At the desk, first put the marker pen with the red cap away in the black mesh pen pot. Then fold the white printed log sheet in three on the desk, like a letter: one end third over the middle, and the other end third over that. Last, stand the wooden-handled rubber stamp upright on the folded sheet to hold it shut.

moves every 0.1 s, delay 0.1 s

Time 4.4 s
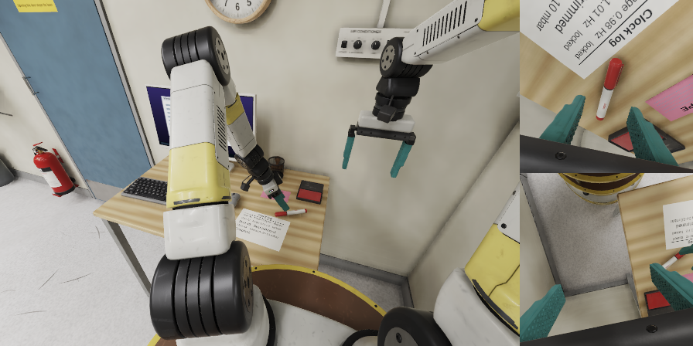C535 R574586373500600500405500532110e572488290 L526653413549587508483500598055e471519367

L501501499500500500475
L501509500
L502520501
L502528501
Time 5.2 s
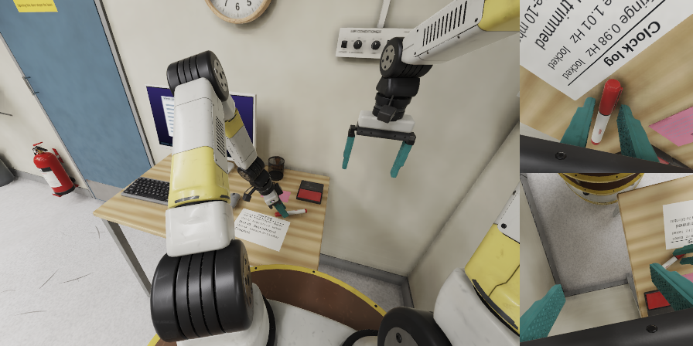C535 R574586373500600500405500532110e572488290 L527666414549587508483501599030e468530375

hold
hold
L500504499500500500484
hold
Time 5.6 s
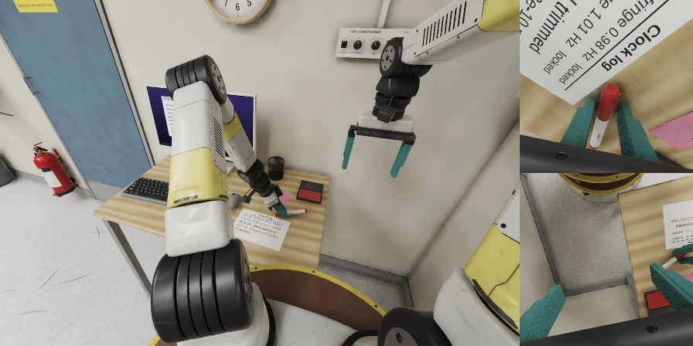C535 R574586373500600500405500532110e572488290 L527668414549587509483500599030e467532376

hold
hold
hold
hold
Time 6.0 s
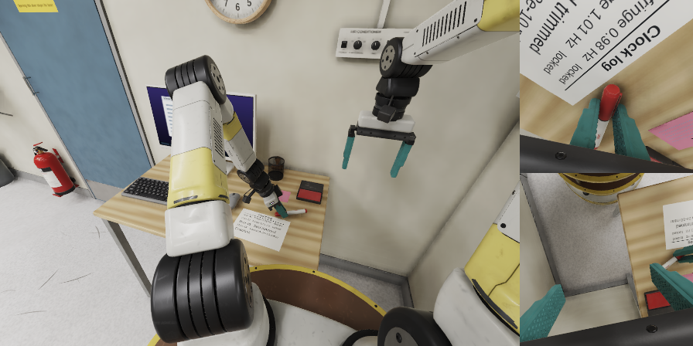C535 R574586373500600500405500532110e572488290 L527668414549587509483500599019e467532376

hold
R500499499
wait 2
L500492499
L500479501500501501500
L499465508502504504500
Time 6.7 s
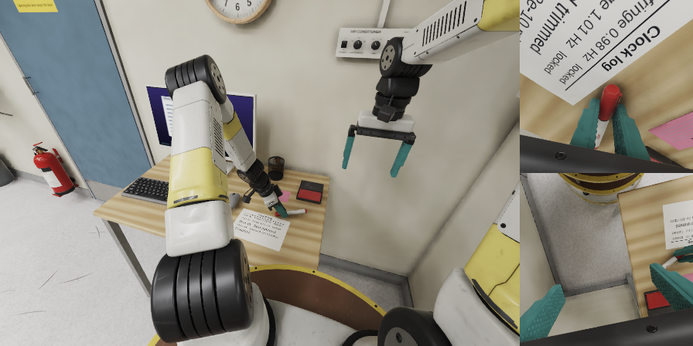C535 R574586373500600500405500532110e572488290 L527667414549587509483500599019e467531375

L499458516505508506500
L498460524507511509500
L498465528507512510500
L498468530508512511500
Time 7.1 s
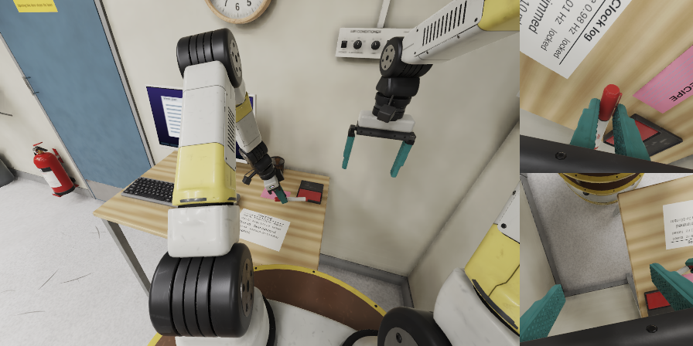C535 R574586373500600500405500532110e572488290 L526652421543590509494493600019e480518367

L497469530508513511500
L497471529508513511500
L498474528508513510500
L498477527508513510500
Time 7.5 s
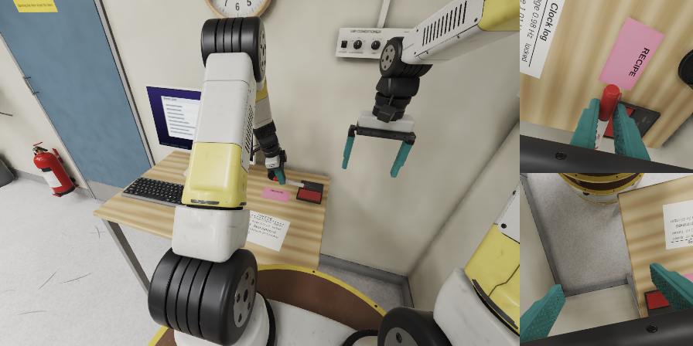C535 R574586373500600500405500532110e572488290 L525638434530594513515482597019e491513362

L497480525508513511500
L497483524508513511500
L498486523508513510500
L498490521509512510500
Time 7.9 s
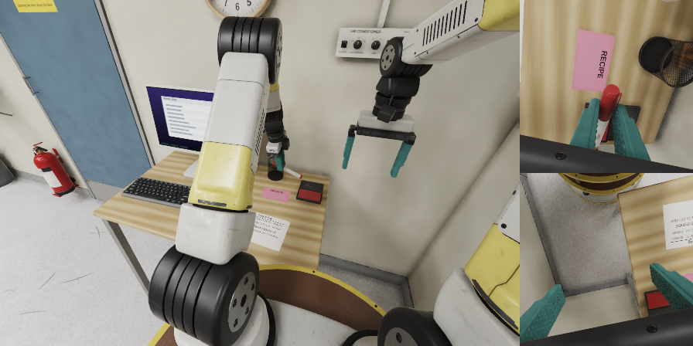C535 R574586373500600500405500532110e572488290 L524629446518596519538475589019e498514361

L498492520509512510500
L498492520508513511500
L498492520508513511500
L498492520508513510500
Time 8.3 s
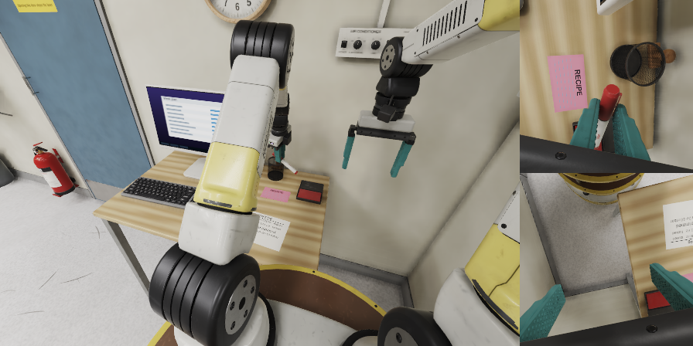C535 R574586373500600500405500532110e572488290 L523626455508596528558473577019e503515361

L498491520508513510500
L498491520509513510500
L498492520509513510500
L499491520508513511500
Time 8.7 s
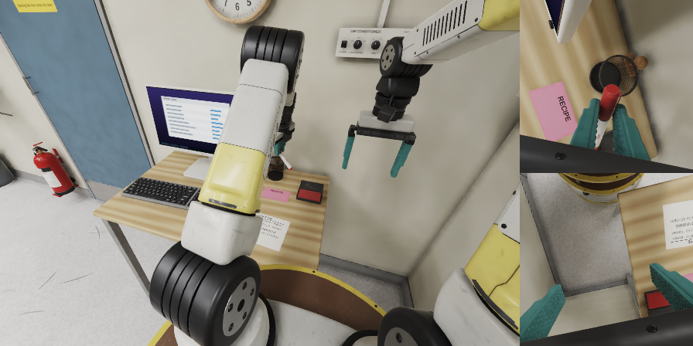C535 R574586373500600500405500532110e572488290 L522622465500592539576475560019e507517362

L499491520508512511500
L498491520508512510500
L498491520508513510500
L499491520508513510500
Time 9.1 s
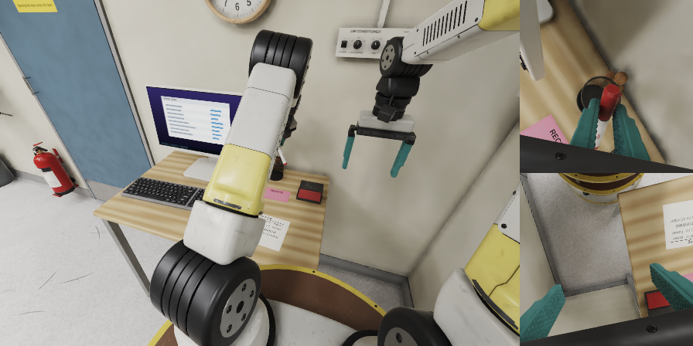C535 R574586373500600500405500532110e571488290 L521619474494587550589482541019e510520363

L499490520509513510500
L499490520509513510500
L500492518508512510500
L499494514506509507500
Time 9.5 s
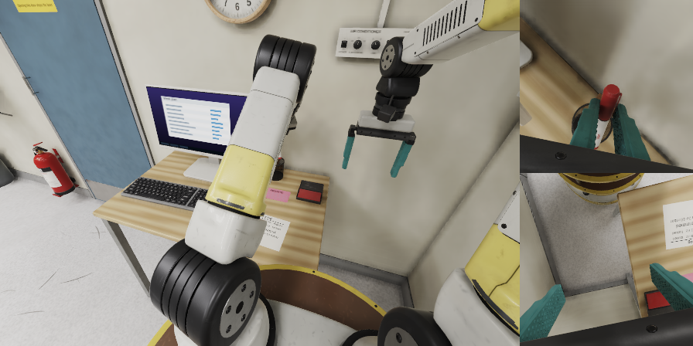C535 R574586373500600500405500532110e572488290 L521615483493579561598493521019e512522364

L499495509504505504500
L499496503502503502500
L500498500
hold
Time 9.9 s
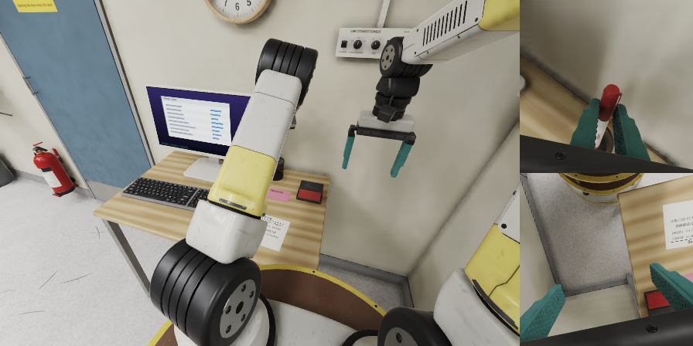C535 R574586373500600500405500532110e572488290 L521613488493574567599500511019e513523364

hold
hold
hold
Le510505500
Le516507498
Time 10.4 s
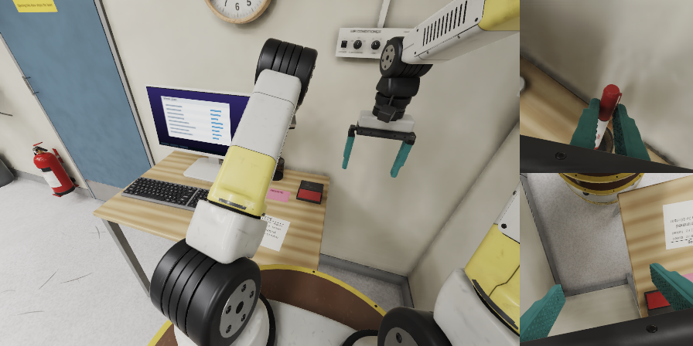C535 R574586373500600500405500532110e572488290 L521614488493574567599500511019e513523364

hold
Le513507499
Le516508498
Le515509499
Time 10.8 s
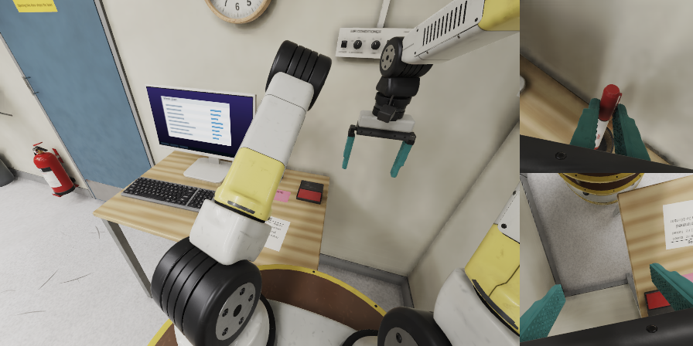C535 R574586373500600500405500532110e572488290 L521613488493574567599499510019e519524363

L499500499501499501500
L500506498504500501500e513507498
L500515496507500501500
L500524494512500501500
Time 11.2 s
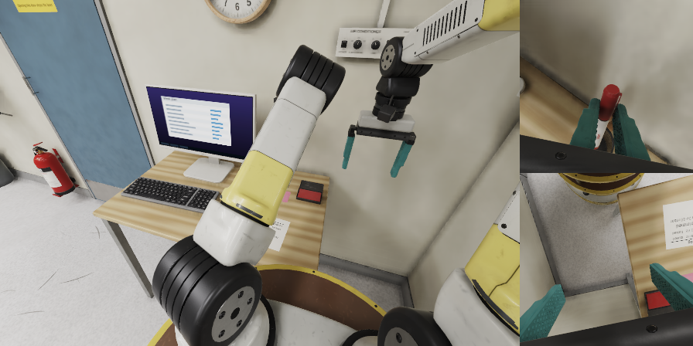C535 R574586373500600500405500532110e571488290 L521616488493572569599500511019e524527362

L500530493516500502500
L501534492517500502500
L500533492517500502500
L500532492517500502500
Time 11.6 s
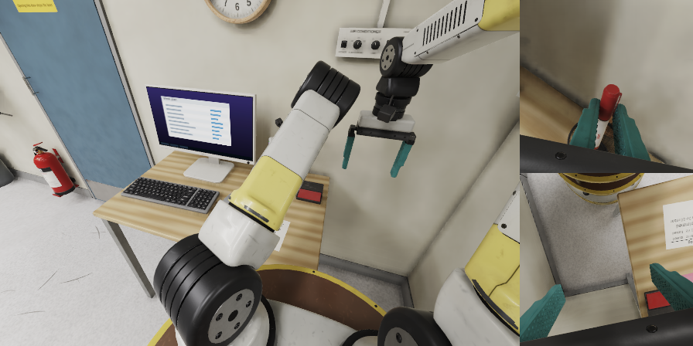C535 R574586373500600500405500532110e571488290 L521629485491554584599500511019e532533361

L500530492517500501500
L500523493514500501500
L500516494509500501517
L500508497e504515503
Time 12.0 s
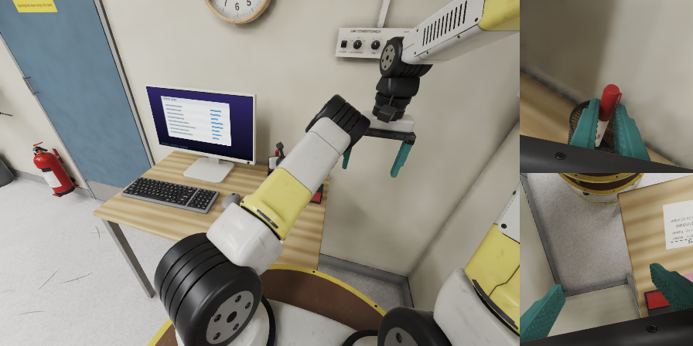C535 R574586373500600500405500532110e571488290 L522641482490535593599500511019e542549363

L499502499502500500500e499505503
L499498499501500500500e498502502
hold
hold
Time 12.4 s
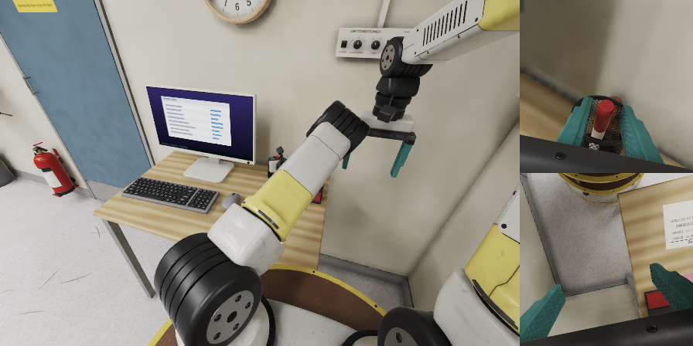C535 R574586373500600500405500532110e571488290 L521643482490532594599500511036e543553363

hold
hold
hold
Le495500504
L500500500e489496507
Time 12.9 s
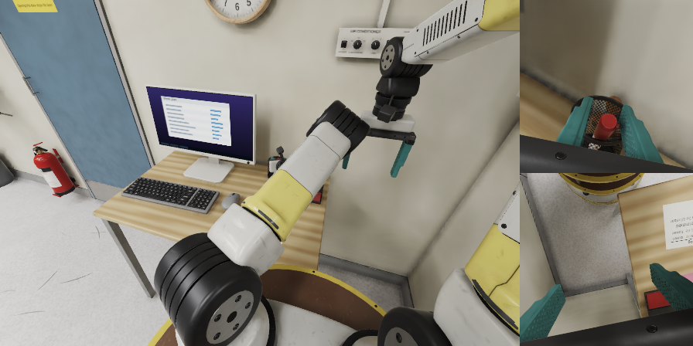C535 R574586373500600500405500532110e571488290 L522643482490532594599500511036e543553363

Le486494509
L499494495e489490505
L500486487e496483496
L501477477499500499500
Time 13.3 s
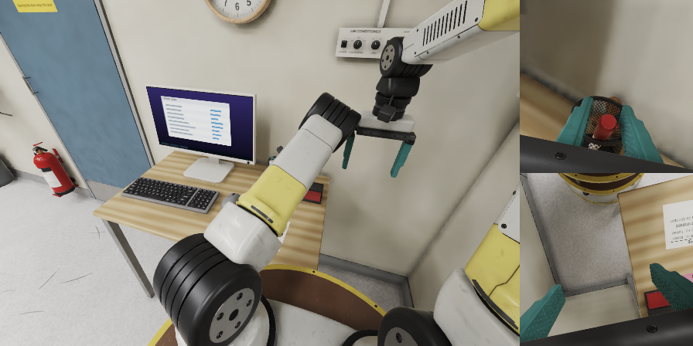C535 R574586373500600500405500532110e571488290 L522641480490532594599500511036e538549365

L500469468497499498500
L495473466494497496500
L488487471490495492500
R497502500500502501500 L483499478487495490500
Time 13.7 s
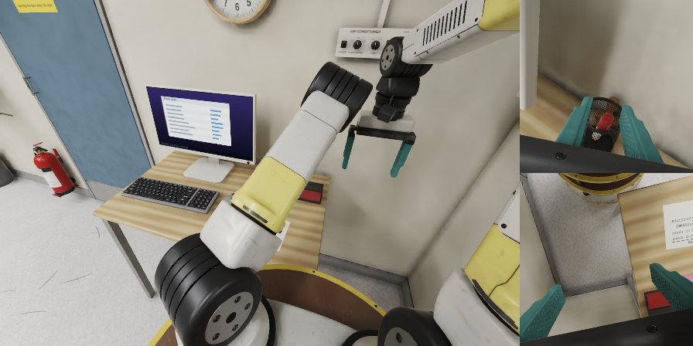C535 R574586373500600500405500532110e571488290 L521631468489539591599496513036e536533358

R492506501499505502500 L481504482486494489500
R485511503498509504500 L481505482485494489464
R479515504497512507500 L482506482485495490500
R477518505497514508500 L482506482486494489500
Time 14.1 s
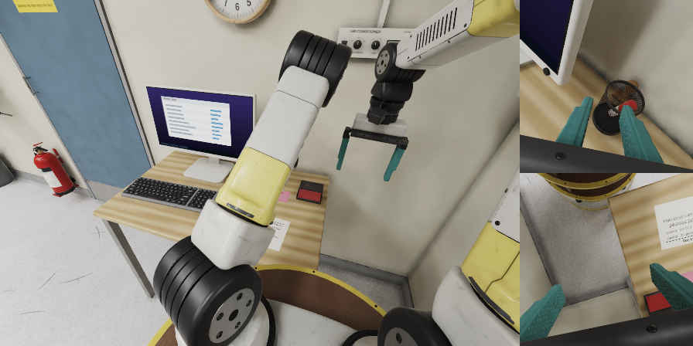C535 R569589374495600498409496542110e571488293 L513632460490559580596484524036e524520356

R476519505497515508500 L482505482486494489500
R475519505497516508500 L483505482485495489500
R475518505497516508500 L483505482485495489500
R475518505496515508500 L483505482486495489500
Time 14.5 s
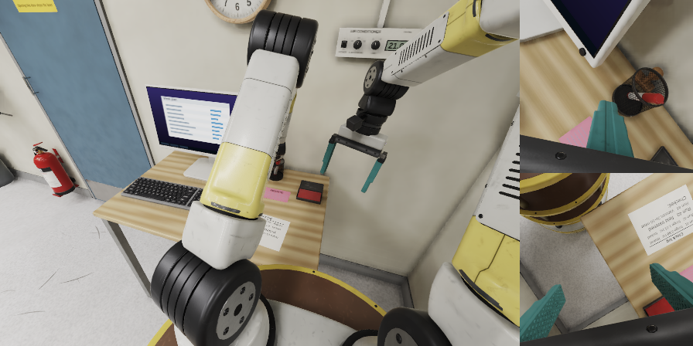C535 R559598377482598495422489562110e571491300 L506635452494576565590475536000e510512356

R476519506496515509500 L483504481486494490500
R476519506497516509500 L484504481485494490500
R476518506497516508500 L485504482486495489500
R475517506497515508500 L483504482486495489500
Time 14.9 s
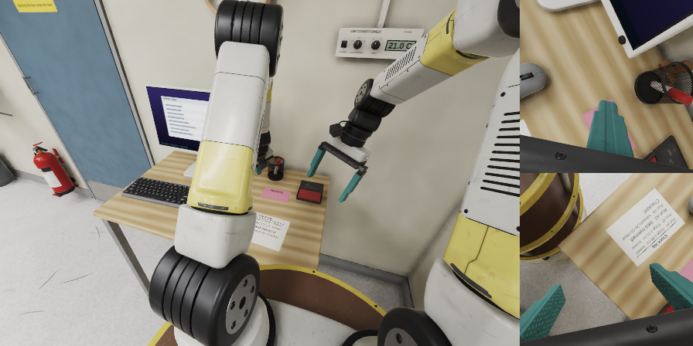C535 R548606380469595495441485579110e572494308 L499637444502588547582471550000e497509356

R476518506497515508500 L483503481486494489500
R477518506497516508500 L485503481486494489500
R476518506497516509500 L485503481486495489500
R476518507497515509500 L485503482486495489500
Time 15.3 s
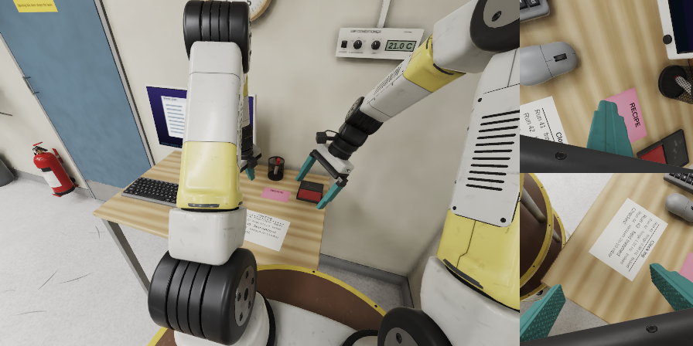C535 R537615383457590499463484592110e572497314 L492639436514595529572470563000e484508357

R477518507497515508500 L485503481485495489500
R477518507497516508500 L485502481485495489500
R477518506497516508500 L484502481486494490500
R477518506497515508500 L485502481486494490500
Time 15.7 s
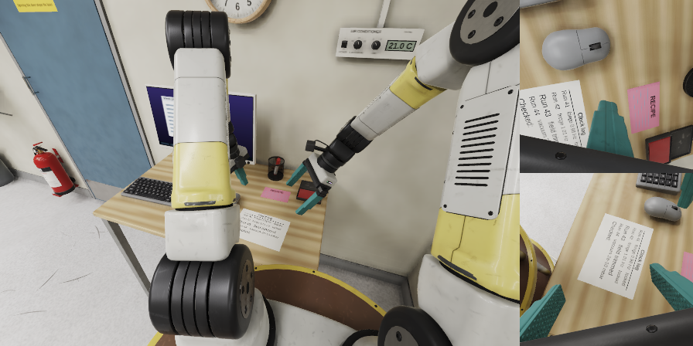C535 R527623387447584506488486598110e573502321 L485640428528595510562474574000e475511360

R478517507497515508500 L485502482486495489500
R478517508497516508500 L485502482486495489500
R477518507497516509500 L485501482486494489500
R475521508497515509500 L485501482486494489500
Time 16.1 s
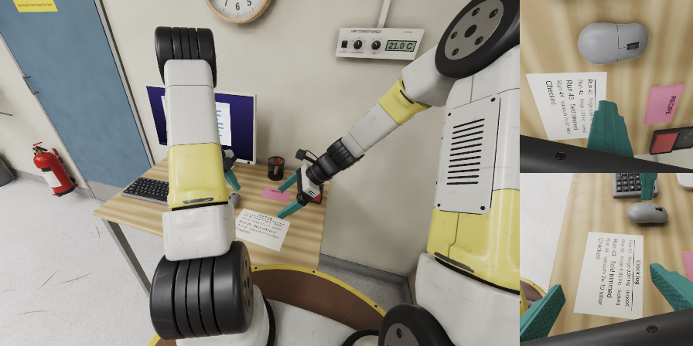C535 R517631390440578515513491599110e576507328 L478642421543590493551482584000e467517365

R472526510497515508500 L485501482486495490500
R470532511498513507500 L486505481486495490500
R469537511499510505500 L488512481486494489500
R470539510499506503500 L491524483488495490500
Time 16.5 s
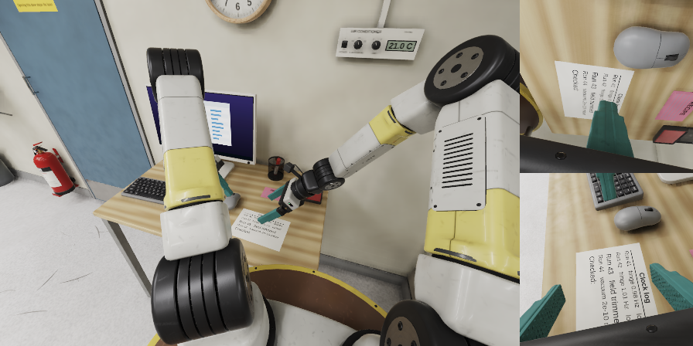C535 R504644395435572524533498594110e585522339 L472644413558579479542493591000e459526370

R472538510500503502500e542590527 L497538487492497493500
R477531510e528578519 L502540491496498497500
R484521508 L503530495498499499500
R491512503501500501500 L502516497
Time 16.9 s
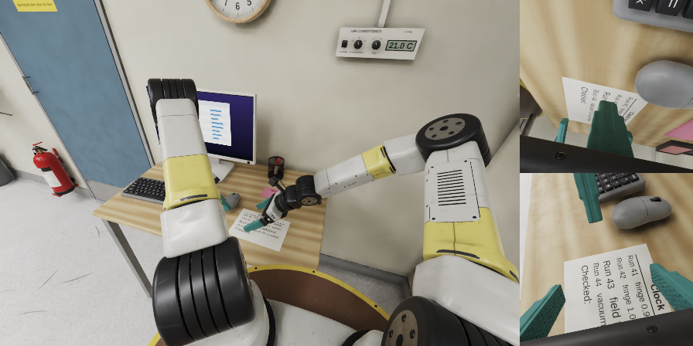C535 R493660399435571526537500593110e600555351 L470659408566571474537500593000e452541376

L501506498
hold
hold
R500500499
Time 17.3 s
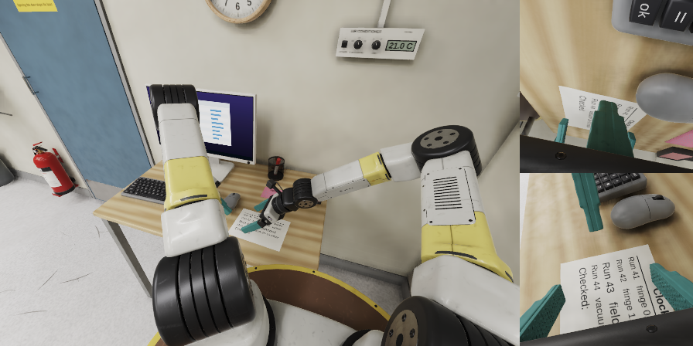C535 R491662400434571526537500593110e601562352 L471662408566571474537500593000e451544378

R500504499 L502502499
R500510500500501500500 L504508499
R500513501 L506511499500501500500
R501512500 L506510498
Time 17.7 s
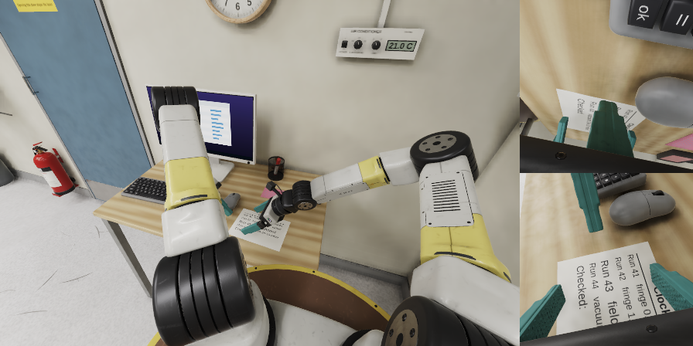C535 R491665401435571527538500592110e602565353 L472664408565571473537500593000e452545378

R501508499 L504506499
L502502499
R500502498
R500502498
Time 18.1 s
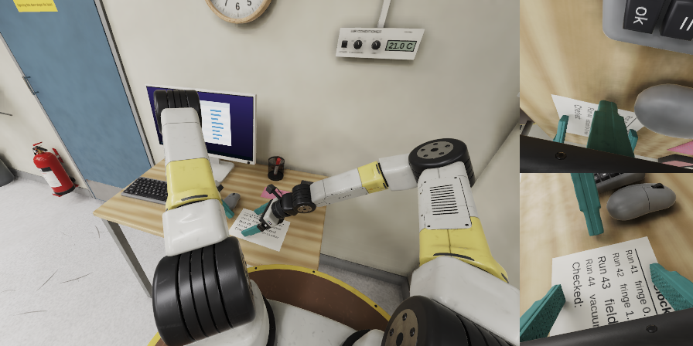C535 R491667401434571527538500592110e602570353 L473667408565571473538500592000e452548379

R501502498500500500490
R500502498500500500490
R500502498500500499490
hold
hold
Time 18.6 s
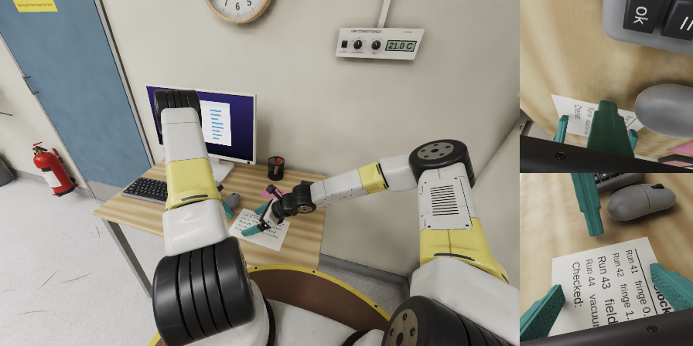C535 R491667401434570527538500592110e602570353 L473667408565571473538500592000e452548379

R501502498500500500494
hold
hold
hold
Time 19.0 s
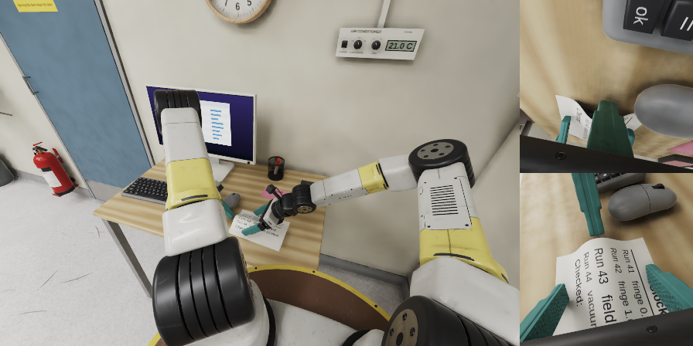C535 R491667401434570527538500593100e603570353 L473667408565571473538500592000e452548379

hold
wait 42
L508500496
L514500493
L516499493
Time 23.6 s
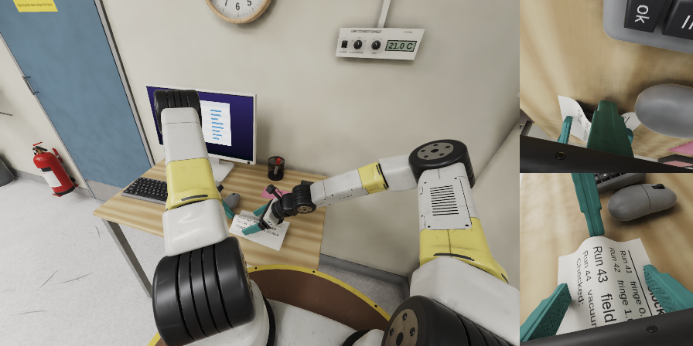C535 R491667401434570527538500593094e603570353 L474667408565571473538500593000e453547379

R501502498500500499516 L513499494
L508499496
hold
hold
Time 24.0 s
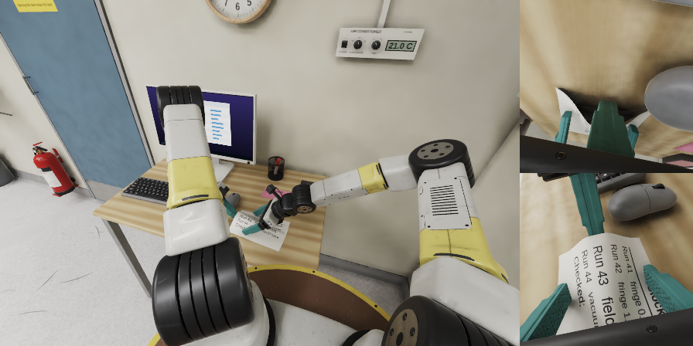C535 R491667401434570527538500593094e603570353 L479667406565571473538500593000e455545379

hold
hold
R501501499
R501495499
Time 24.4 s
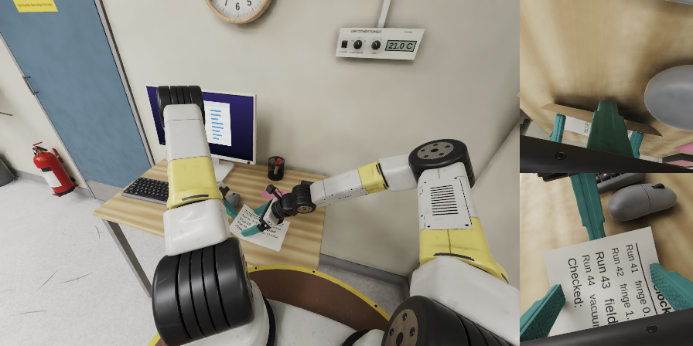C535 R491667401434570527538500593110e603570353 L479667406565571473538500592000e455545379

R502488498
R511485493
R523488489
R526498488
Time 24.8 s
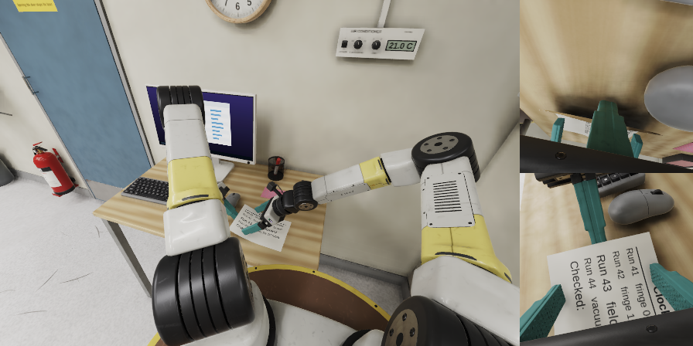C535 R492664401435571527538500593110e603565351 L479667406565571473538500592000e455545379

R522509489
R514514492
R506513496 L500499499500500500540
R501507498 L500499499500500500540
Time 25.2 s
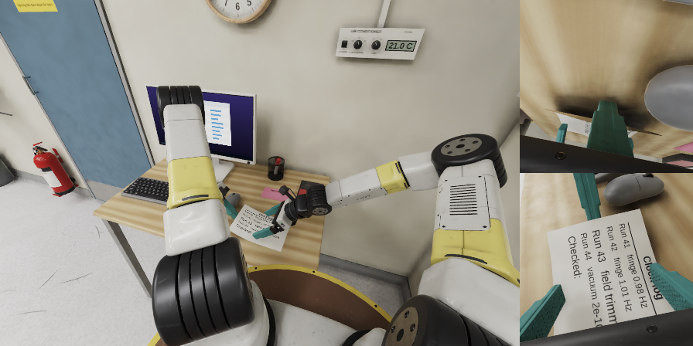C535 R502666396435571527538500593110e610565347 L479667406565571473538500592000e454545379

L500499499501500500540
L501499499501500500540
L501499499500500500540
L500499499500500500536
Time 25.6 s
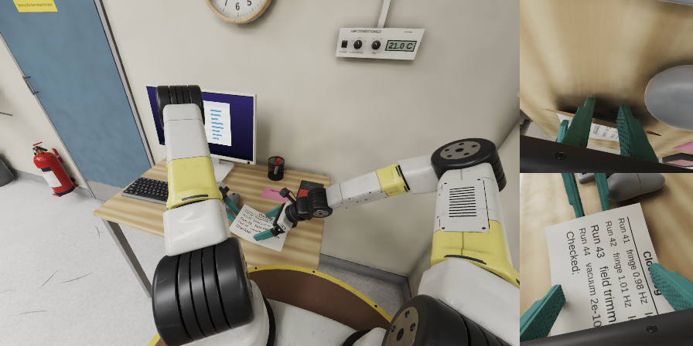C535 R503667396434570527538500593110e611567347 L479667406565571473538500593040e454545379

hold
R501502498
hold
hold
L508490496
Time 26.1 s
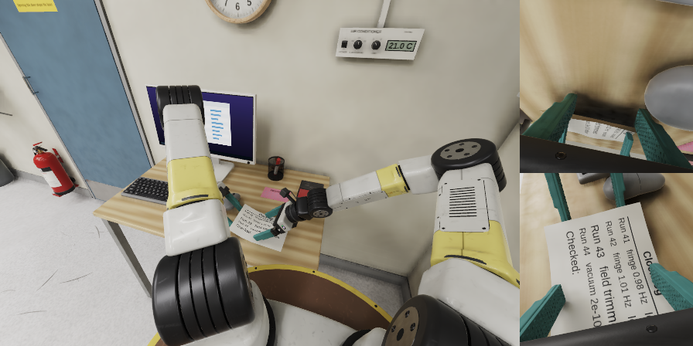C535 R503667396434570527538500593110e611567347 L479667406565571473538500593076e454545379

L517480492
L524474489
L528473488
L532478486
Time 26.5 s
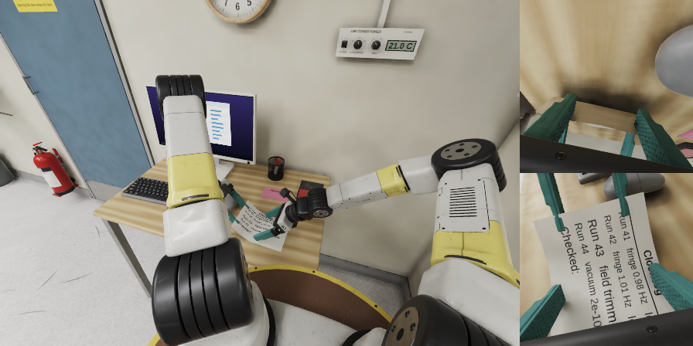C535 R503667396434570527538500593110e611567347 L485660403565571474538500593076e457537376

L534487485
L529501487
L520513491
L509518496
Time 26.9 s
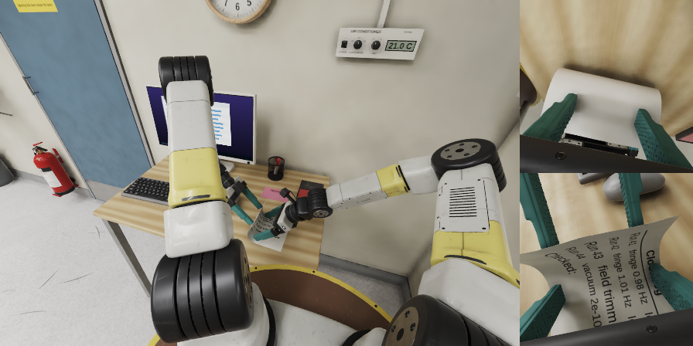C535 R503667396434570527538500593110e611567347 L499655398565571473538500592076e463530374

L501516499
L498510500
L499503499
hold
